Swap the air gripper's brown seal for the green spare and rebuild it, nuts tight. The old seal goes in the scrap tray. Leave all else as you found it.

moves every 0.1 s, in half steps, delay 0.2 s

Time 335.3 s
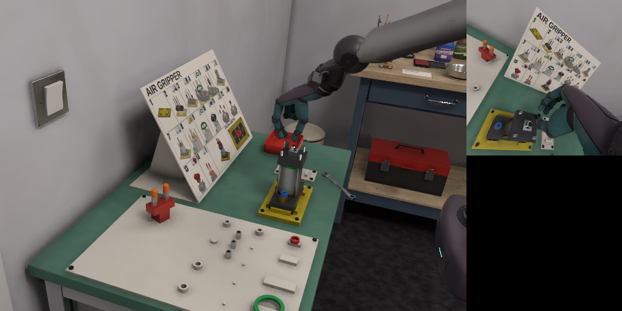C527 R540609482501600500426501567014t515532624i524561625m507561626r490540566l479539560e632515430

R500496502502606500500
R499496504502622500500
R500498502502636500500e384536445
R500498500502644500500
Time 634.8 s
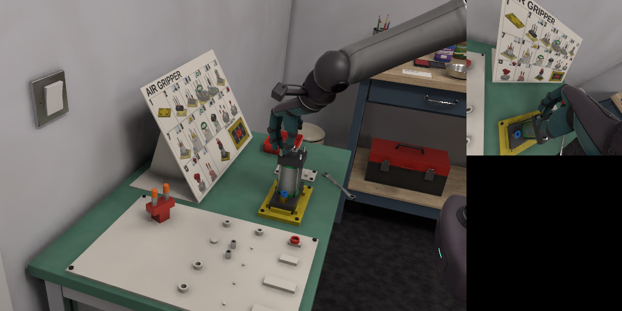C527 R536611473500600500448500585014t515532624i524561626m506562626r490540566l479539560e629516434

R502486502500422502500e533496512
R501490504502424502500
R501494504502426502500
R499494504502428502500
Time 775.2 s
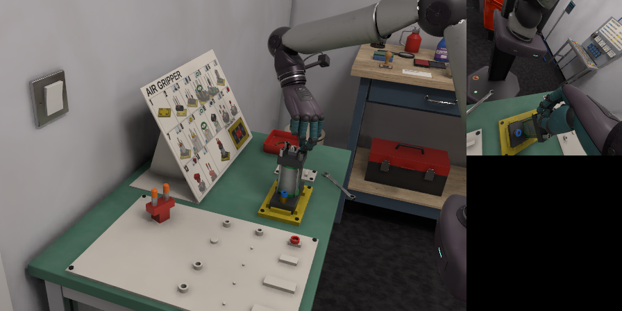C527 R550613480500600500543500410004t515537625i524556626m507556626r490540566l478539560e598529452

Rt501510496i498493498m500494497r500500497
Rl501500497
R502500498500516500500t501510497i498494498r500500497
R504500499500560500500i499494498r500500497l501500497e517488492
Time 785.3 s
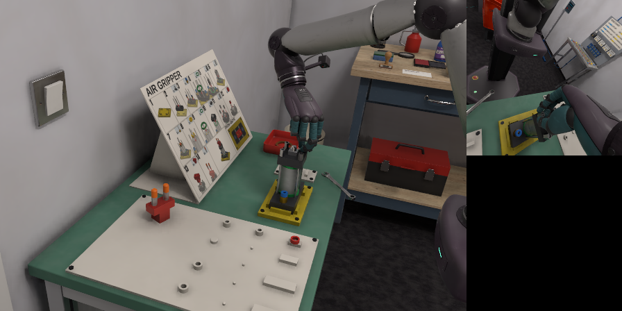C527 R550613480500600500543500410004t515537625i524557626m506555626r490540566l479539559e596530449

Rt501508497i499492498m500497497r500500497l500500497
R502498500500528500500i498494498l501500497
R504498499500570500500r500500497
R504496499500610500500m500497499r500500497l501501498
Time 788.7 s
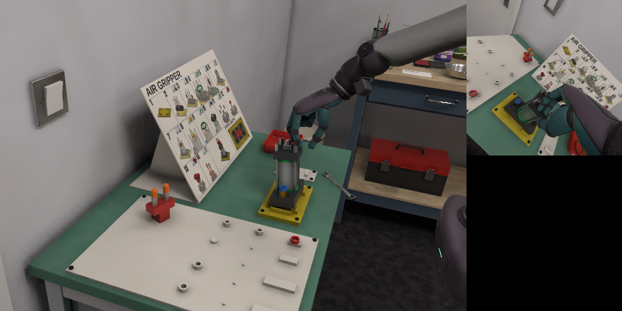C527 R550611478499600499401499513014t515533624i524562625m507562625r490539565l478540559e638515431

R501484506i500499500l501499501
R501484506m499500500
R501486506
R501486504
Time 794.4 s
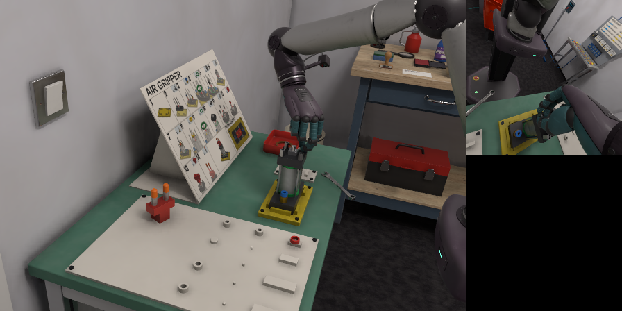C527 R550613479500600500543500410006t515535624i524554626m507556626r490540566l479539560e596530449

Rt500509498i499497498
R502500500500524502500r500500497
R504500501500566502500t500507498r500500497l501501497
R504498501498608502500
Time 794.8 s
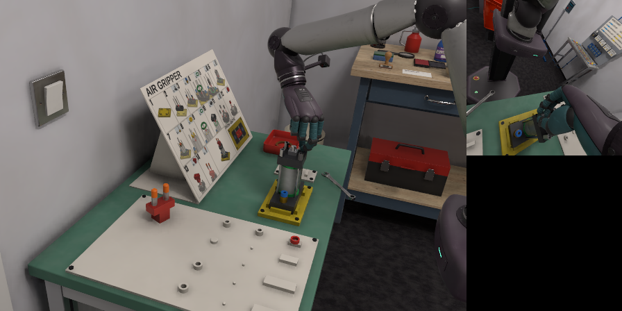C527 R550613480500600501541500409002t515538624i524554625m506554625r490540563l479539557e596530449

R504498499498632500500i499496499r500500497
R504498499498642500500t501508498r500500497l500500498
R504498499498646500500t502509497m500496498l500500498
R502498500498646502500t502511496i499496498r500501497l500500498e590456441
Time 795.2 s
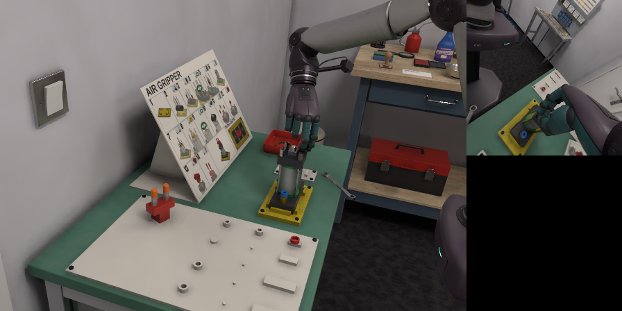C527 R550613480500600501479501402001t514538624i524553625m506554625r490540560l479540554e605525447

R502500500498644502500l500501498
R504500501500636502500i499496498m499494497
R504504501498622500500t504511497r499501499
R505506507500606500500
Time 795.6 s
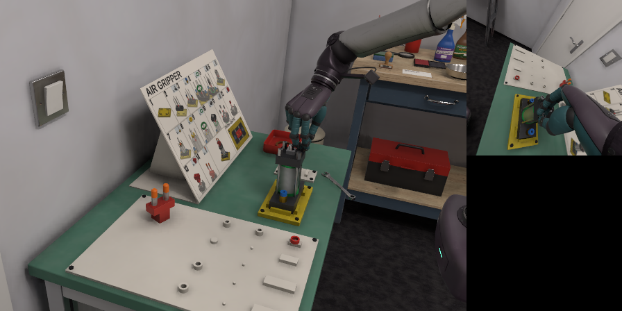C527 R550613479499600500416499445000t514541623i523550623m507559627r490541557l479541552e619518438

R505506509500590500500r499501499l500501499
R503504508502578498500m499494498r500502499
R501502506502566498500
R501502506502546500500
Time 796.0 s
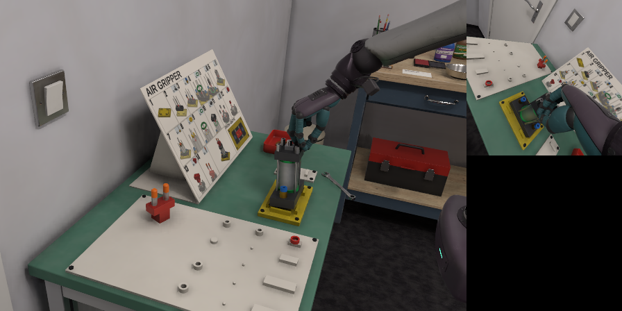C527 R551613478499600499400499495000t514544623i523552624m506552624r490542556l478542551e632515432

hold
hold
Rt502505498i500499500m500497499
Rt501499500i500502501m500500501
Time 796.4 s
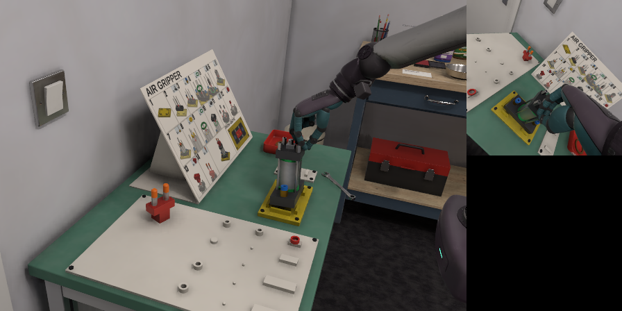C527 R551613478499600500401499515000t514543623i523550623m506552624r490543556l478542551e637515431

Rr500499502l501499502
R502500502500500500500i501503501r500499503l501499503
Ri501502501r500499503
Rr500499502l500499502
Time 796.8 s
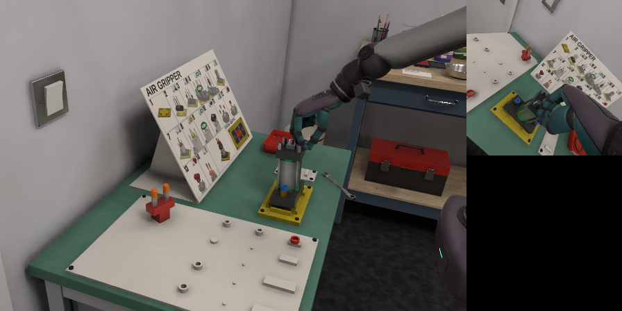C527 R551613478499600500401499516000t514541623i523550623m506552625r490542557l479541552e637515431

Rm500500499
Rr500499501
Rr500500501
R501498506t501500500i500503501m500501500r500500502l501500501
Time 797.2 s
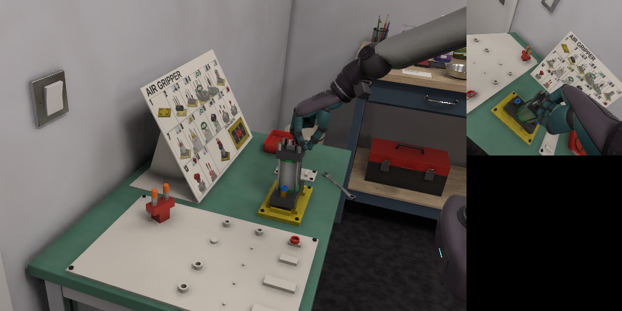C527 R551613478499600499401499516000t514541623i523550624m507553624r490541560l478540554e638515431

R501494506t501496501i501507502m500504501r500500502l501500503
R499488506t501492501i501510501m500508501r500500503l500499504
R499486506t500492501i501510501m500507500r500501503l500499504
R499484504i500508501m499506500r500500502
R501484504i500503501m499504500r500500502
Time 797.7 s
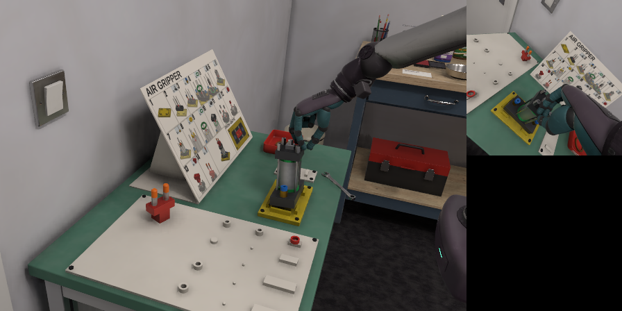C527 R551612478499600499401499516007t515536624i524557625m507558625r490541563l479539557e638515431

R501484504t500499500
R501484504i500499500r500499501
R501484504r500499501
R501484504
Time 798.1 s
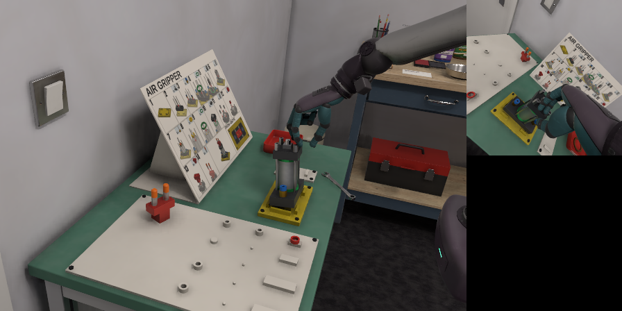C527 R551610478499600499401499516015t515533624i524562626m507563625r490541565l479539559e640515431

R499486504m499500500
R499486504
Rm500499500
R502492500
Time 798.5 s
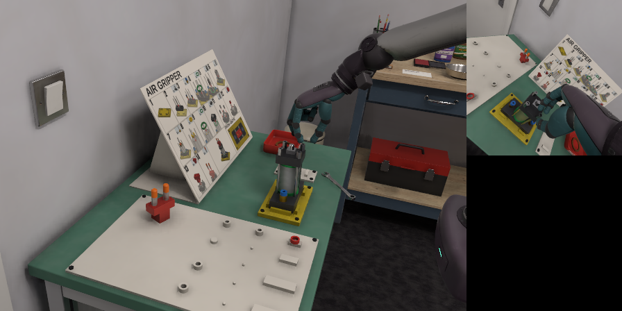C527 R551607479499600499401499516015t515532624i524561626m506563625r490540566l479539559e641515430

R502496500m501499500
hold
hold
hold
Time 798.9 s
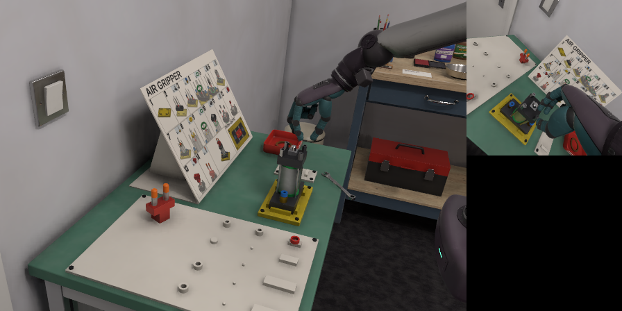C527 R551606479499600500401499516014t515532624i524561626m507562625r490540566l479539559e641515430

hold
R502500502500482500500
R501502504500464498500
R501500504500448498500
R500500502500436498500
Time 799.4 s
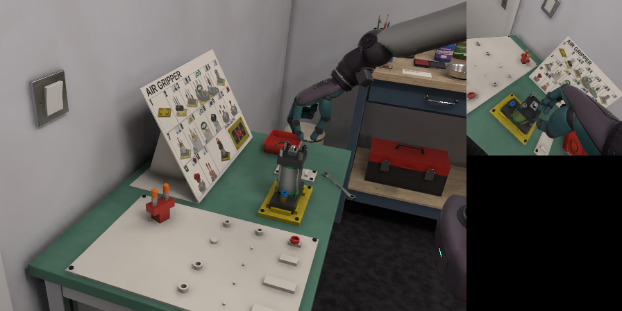C527 R551607479499600500400499509014t515532624i524561626m507562625r490540566l479539559e639515431

R502500502500424500500
R502500502500412502500
R500498502500394502500
R500498502500380502500
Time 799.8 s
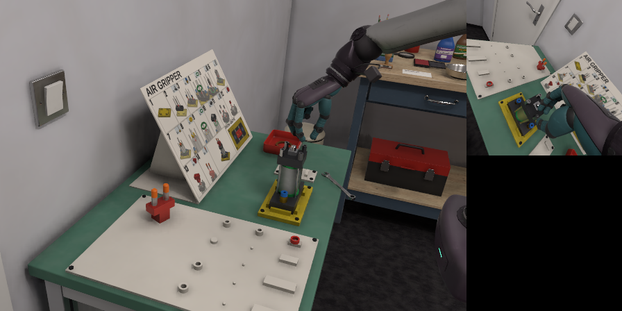C527 R551607479501600500405501470014t515532624i524561626m507562625r490540566l479539559e629516433

R500500502498368500500
R502500502498362500500
R502500500498360500500e400546554
R502500500498358500500
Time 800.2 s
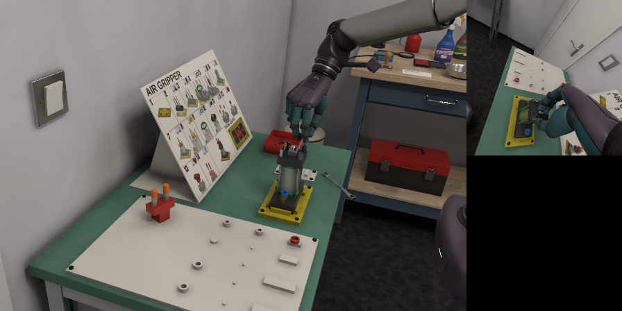C527 R550607480500600501445501416014t515532624i524561626m507562625r490540566l479539559e613520442

R502500498498358498500
R502500500498364498500
R502498500498402498500
R500498500498444498500
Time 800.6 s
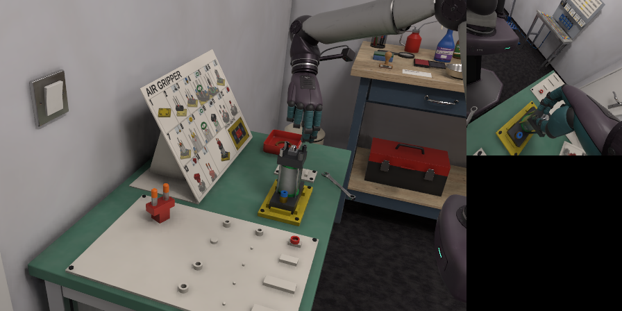C527 R550607479499600500520501402014t515532624i524561626m507562625r490540566l479539559e601527448

hold
hold
hold
hold
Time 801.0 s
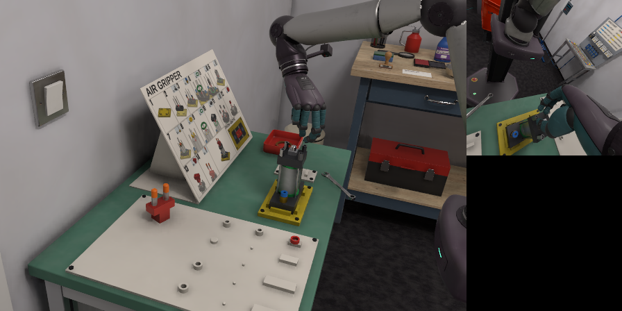C527 R550607479500600499543499409014t515532624i524561626m507562625r490540566l479539559e598529449

R504516501502500500500
R504530501
R504538501e486508498
R502534500
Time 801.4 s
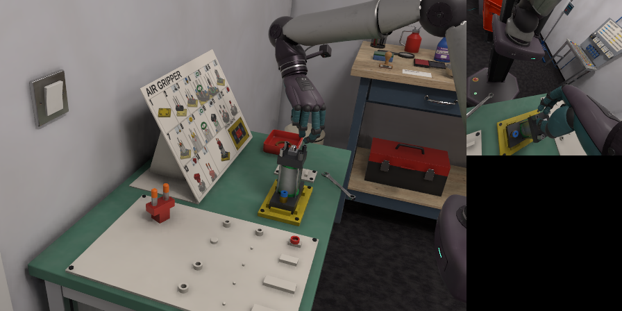C527 R550609480500600500543500410014t515532624i524561626m507562625r490540566l479539559e598529449

R502524500
hold
hold
hold
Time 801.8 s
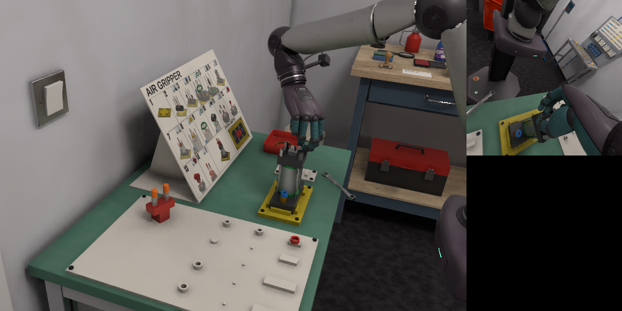C527 R550613480500600500543500410014t515532624i524561626m507562625r490540566l479539559e596530449

hold
Rt500504500i500494500m500495500
hold
Rt500504500i500494500m500495500
Rt500504500i500493499m500495500
Rt500499500i500496500m500499500
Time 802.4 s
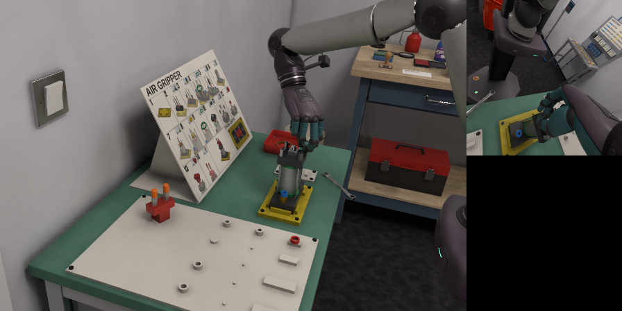C527 R550613480500600500543500410007t515535624i524556626m507558625r490540566l479539559e596530449

Rt500504499i499498499m499498499
Rt501509497i498497498m499496497r500500497l500501498
Rt501510497l501500497
R502498500500522500500t500507498m500497499l501501497
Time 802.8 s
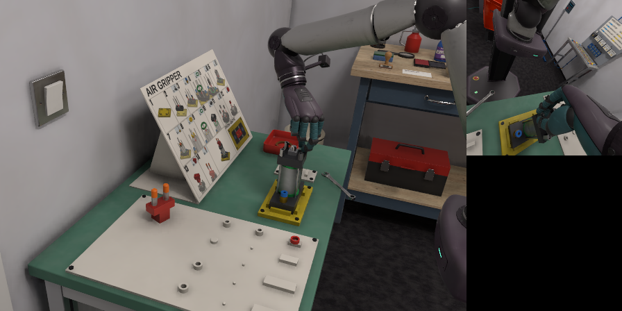C527 R550613479500600500543500410004t515536624i524553626m506556625r490540566l479539559e596530449

R502498498500566502500t500507498i499496499m500497499r500500497l501501498
R502496498500608502500l500500498
R504498499500632502500r500500497l500500498e557464479
R502496498498642502500
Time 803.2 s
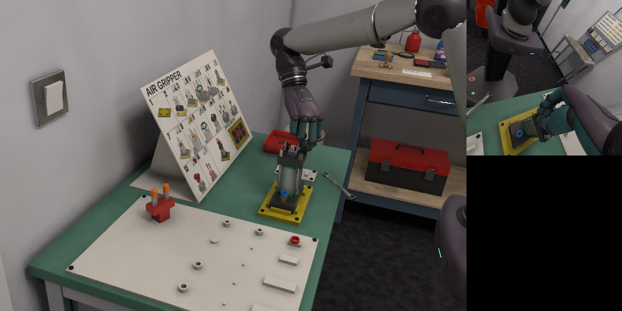C527 R550613480500600501525501403002t515537624i523554625m506555625r490540562l479540556e599528449

R502498500498646502500t502508498m500497499r500500497l500501498
R502498500498646502500t502509497i500496498m500496498l500501498
R504498501498644502500t503507498i500498499m500497499r500501498l500501498
R504500501498634502500t503508497
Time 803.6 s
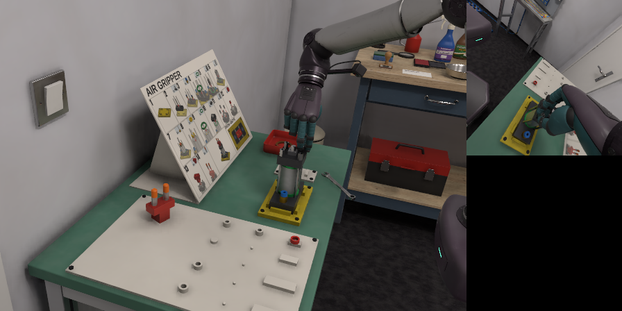C527 R550613479500600501450501413002t513537624i523552625m506555625r490540559l479540553e611521442

R506502503500622500500t504508498i499499500m498494498r499501499l500501499
R505504507500604500500t501507498i499498499m498492497r499501499l500501499
R505504511500590500500i499496499
R503504508500576500500t501505498r500501499
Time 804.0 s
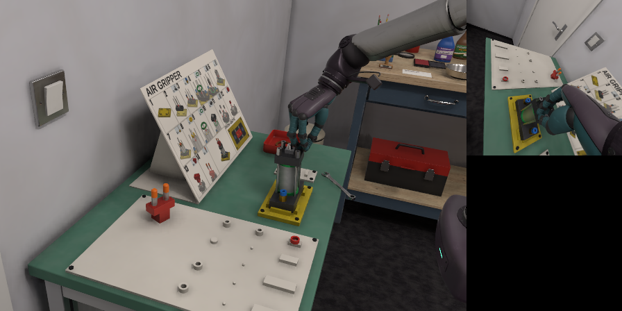C527 R550613478499600500406499467000t515542623i523551625m507557626r490541557l478541552e627516434

R501502508502560500500t501506498m499496498r500501499
Ri499495498r500501499
R501500506502518498500
Rm500497499
